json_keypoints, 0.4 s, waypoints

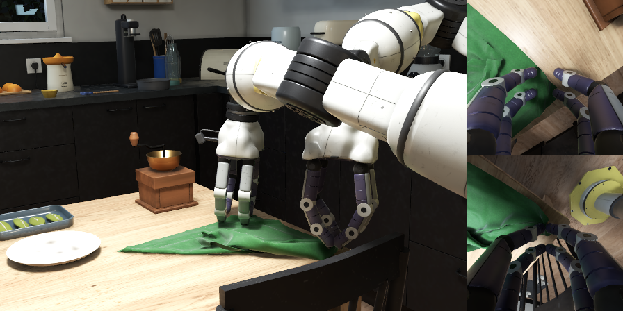R 561 76 809, -2 11 -99, -99 -16 0, 0, tips 29 -11 236, 29 13 235, -29 11 236, -29 -9 236. L 881 -40 778, 9 4 -100, 38 -93 0, 38, tips 29 32 235, 29 -31 235, -29 -34 234, -29 33 235. Camera 132 1174 1232, 51 -83 -21, -85 -52 -2
{"right": {"points": [562.5, 62.8, 927.8, 570.6, 77.2, 808.6, 550.8, 74.1, 808.5], "thumb": [29.2, -11.0, 235.6], "index": [29.5, 13.3, 235.3], "middle": [-29.5, 10.9, 235.8], "ring": [-29.5, -8.9, 236.0]}, "left": {"points": [870.2, -44.5, 897.0, 892.2, -67.0, 777.6, 870.3, -13.6, 777.5], "thumb": [29.3, 32.0, 234.6], "index": [29.5, -31.3, 234.8], "middle": [-29.5, -33.7, 234.5], "ring": [-29.5, 32.6, 234.6]}}

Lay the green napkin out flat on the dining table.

{"right": {"points": [562.6, 62.6, 927.9, 570.6, 77.0, 808.6, 550.9, 73.9, 808.6], "thumb": [30.0, 2.3, 229.5], "index": [29.5, -4.8, 227.3], "middle": [-29.5, -7.5, 227.5], "ring": [-29.5, 10.4, 226.8]}, "left": {"points": [869.1, -43.1, 894.9, 888.6, -57.9, 775.6, 872.8, -19.2, 775.6], "thumb": [29.3, 23.6, 234.5], "index": [29.5, -21.8, 234.8], "middle": [-29.5, -25.8, 234.5], "ring": [-29.5, 25.3, 234.6]}}
